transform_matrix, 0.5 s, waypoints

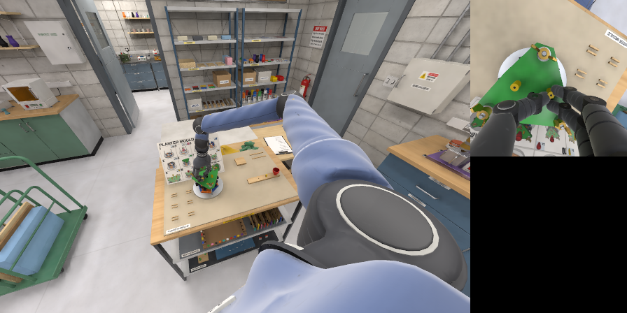R 766 -355 997, 2 13 -99, 6 99 13, 0, tips 0 -8 175, 15 13 177, -15 7 176. Base. Camera 121 -65 1753, 57 -50 -65, -66 -75 0
matrix: -0.998 0.061 0.020 0.766 0.063 0.989 0.132 -0.355 -0.011 0.132 -0.991 0.997; gripper: 0.000; thumb: 0.000 -0.008 0.175; index: 0.015 0.013 0.177; middle: -0.015 0.007 0.176
base: 0.000 0.000 0.000

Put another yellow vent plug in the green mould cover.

matrix: -0.998 0.061 0.020 0.766 0.063 0.989 0.132 -0.355 -0.012 0.133 -0.991 0.997; gripper: 0.022; thumb: 0.000 -0.023 0.176; index: 0.015 0.025 0.177; middle: -0.015 0.022 0.177
